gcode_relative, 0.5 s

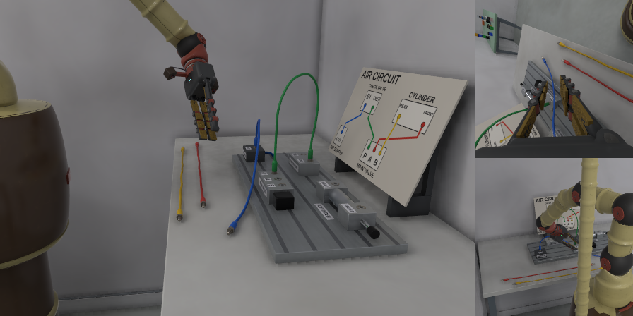R 548 -123 938, -1 -72 -70, -27 67 -69, 28. Camera 321 -1012 1138, 30 91 -29, 95 -32 0

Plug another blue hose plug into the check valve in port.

G91 G1 X-8.2 Y-66.9 Z3.3 A14.0 B-14.6 C-38.4 S27.7
